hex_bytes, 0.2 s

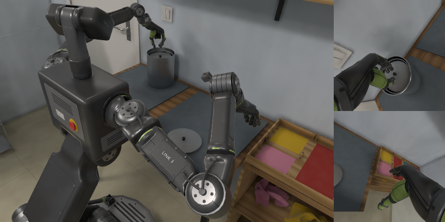R 248 542 668, 0 100 0, 86 0 52, 96, tips 15 -12 123, 21 106 124, 4 106 125, -13 107 122, -28 104 102. L -42 546 1384, 0 100 0, -91 0 -41, 20, tips 15 -30 124, 24 -64 125, 6 -64 125, -10 -40 66, -22 -39 60. Base. Camera 1611, 1 59 81, 100 -2 0

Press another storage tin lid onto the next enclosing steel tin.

8047F87FC8008008000008008008008008008008008008008008008008008008008C390D7E98057F587CCC5800800800800800800800800800800800800800800800800800800
